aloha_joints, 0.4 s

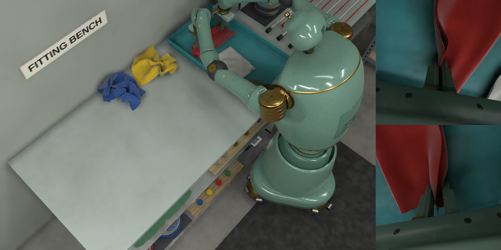R joints 108 17 -92 61 117 -99 -14, 717 -121 787, 8 3 -100, 100 -3 8, 16. L joints 93 -2 -54 47 92 -120 -13, 723 42 784, 8 -3 -100, -100 3 -8, 3. Torso joints 152. Base. Camera -143 1081 2330, 33 -37 -87, -74 -67 1
[1.625, -0.028, -0.950, 0.813, 1.599, -2.091, -0.220, 0.03, 1.888, 0.297, -1.610, 1.067, 2.049, -1.719, -0.244, 0.15, 0.152, 0.000, 0.000, 0.000]

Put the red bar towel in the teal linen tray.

[1.621, -0.019, -0.952, 0.833, 1.593, -2.083, -0.213, 0.03, 1.885, 0.300, -1.606, 1.068, 2.037, -1.710, -0.258, 0.12, 0.152, 0.000, 0.000, 0.000]
